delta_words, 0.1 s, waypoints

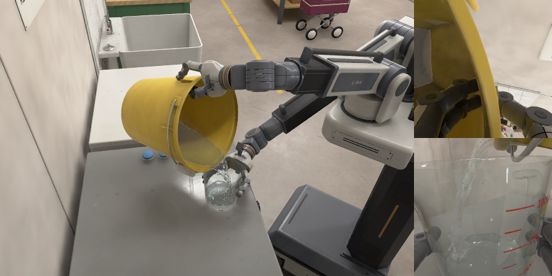R 56 794 717, -52 6 -85, -85 0 52, 103, tips 0 -60 146, 12 61 147, -12 59 147. L -63 469 802, -76 36 53, -31 -93 20, 0, tips 0 10 144, 12 -7 146, -12 -7 146. Camera 867, 1 64 77, 100 -1 0

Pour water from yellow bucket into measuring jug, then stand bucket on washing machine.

R right 1 near 1 tipaway 0 close 15t500536499i500467500m500467499 L right 3 up 2 near 1 tipaway 1 tipleft 1t500477487i500529480m500524486
